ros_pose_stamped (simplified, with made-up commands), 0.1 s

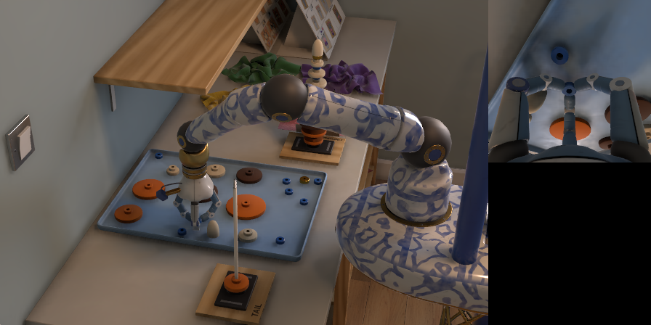R 583 43 11, 0 0 -100, 30 -96 0, 17, tips 0 -17 132, 14 8 132, -14 8 132. Base. Camera -33 1492 1184, 27 -80 -54, -95 -32 -1
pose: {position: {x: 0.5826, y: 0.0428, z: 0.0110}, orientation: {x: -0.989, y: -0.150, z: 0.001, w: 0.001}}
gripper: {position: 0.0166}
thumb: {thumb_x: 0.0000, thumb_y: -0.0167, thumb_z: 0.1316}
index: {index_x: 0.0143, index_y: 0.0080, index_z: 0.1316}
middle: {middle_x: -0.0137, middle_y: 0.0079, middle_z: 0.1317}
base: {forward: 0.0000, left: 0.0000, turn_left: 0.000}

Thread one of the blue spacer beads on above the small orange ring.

pose: {position: {x: 0.5833, y: 0.0460, z: 0.0228}, orientation: {x: -0.989, y: -0.150, z: 0.001, w: 0.001}}
gripper: {position: 0.0020}
thumb: {thumb_x: 0.0000, thumb_y: -0.0131, thumb_z: 0.1289}
index: {index_x: 0.0087, index_y: 0.0052, index_z: 0.1279}
middle: {middle_x: -0.0082, middle_y: 0.0048, middle_z: 0.1280}
